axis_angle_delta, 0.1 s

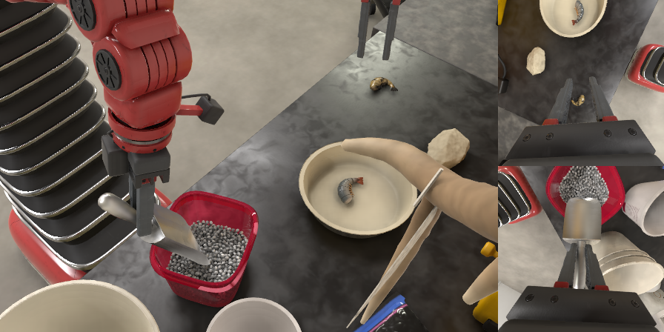R 674 -177 188, -2 -21 -98, 92 -39 7, 17. L 683 355 142, 23 -29 -93, -89 -45 -9, 33. Camera 1014 -347 732, -42 46 -78, 74 67 0

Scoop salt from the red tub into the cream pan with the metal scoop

right position: 0.5 1.1 -1.3; rotation: -0.94 0.09 0.34 1.6; gripper: 0.0
left position: 0.0 0.0 0.1; rotation: 0.04 -0.03 -1.00 0.1
